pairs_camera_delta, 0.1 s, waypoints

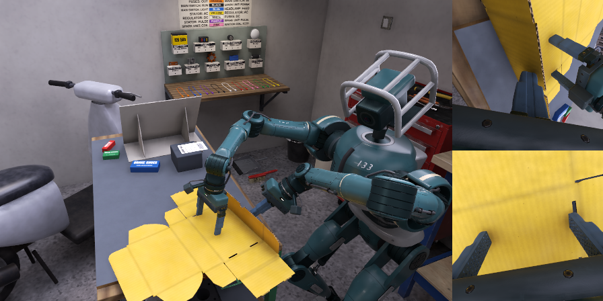R -59 234 1051, -16 91 39, -56 -41 72, 104. L 92 199 1022, -73 59 34, -68 -64 -35, 0. Base. Camera 1596, 1 -87 -49

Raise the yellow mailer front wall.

R: position x=+0 y=+5 z=+3 rotation rx=-0.1 ry=+0.0 rz=+0.0 | L: position x=-14 y=+4 z=-8 rotation rx=+0.0 ry=+0.1 rz=+0.0 grip=+1 | base forward=+0 left=+0 turn_left=+0.0
